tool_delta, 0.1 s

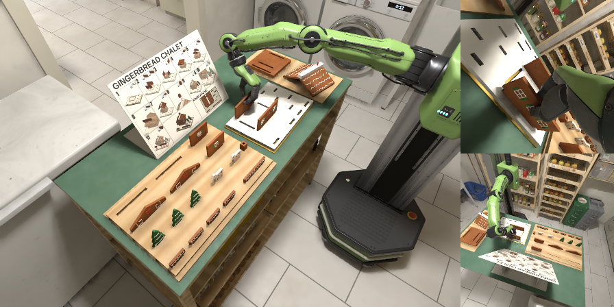R 58 763 874, -18 93 -31, 89 2 -46, 2, tips 15 35 125, 19 53 126, 4 52 124, -12 50 120. Base. Camera 836, -1 78 62, 100 1 0

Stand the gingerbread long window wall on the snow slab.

R502501504500500500498t501520493i500484493m501497499r500497498 B500500500
